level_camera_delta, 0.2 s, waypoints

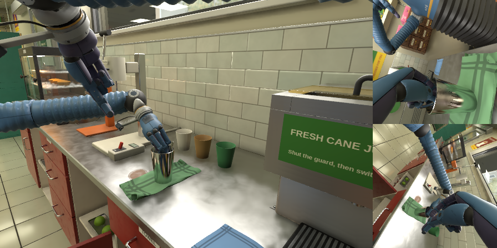R -160 91 436, 39 91 17, -41 0 91, 11, tips 17 24 144, 15 64 142, 6 34 82, -9 32 71. L -73 308 688, 48 88 -7, -30 23 93, 5, tips 16 -26 144, 15 -57 142, 6 -35 79, -9 -32 69. Camera 1301, 0 27 96, 100 -1 0

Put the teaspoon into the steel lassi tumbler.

R500500500500500500499t499494498i500500500m500500500r500500500 L500500500500500500497t499500499i500500500m501500503r500501502
